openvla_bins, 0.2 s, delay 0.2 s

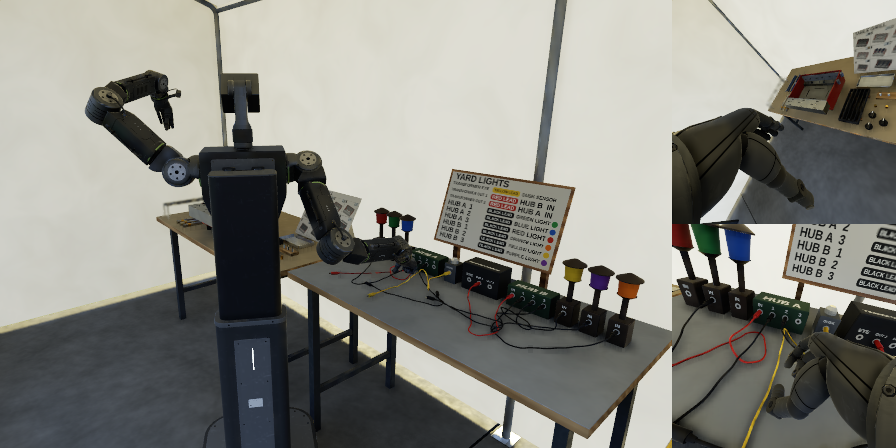R 252 187 1766, -27 71 64, 84 -15 52, 15, tips 14 20 90, 14 59 92, 6 37 62, -8 34 55, -18 33 50. L -674 -391 1818, 0 96 28, 17 28 -95, 81, tips 13 10 103, 18 -89 104, 3 -90 105, -11 -90 102, -24 -88 86. Base. Camera 1570, 0 -96 -28

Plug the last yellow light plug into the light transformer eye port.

122 129 126 128 106 121 48 128 128 128 128 128 128 128 128 128 128 128 128 128 128 128 128 128 128 128 128 128 255 128 128 128 128 128 128 128 128 128 128 128 128 128 128 128 128 128 128
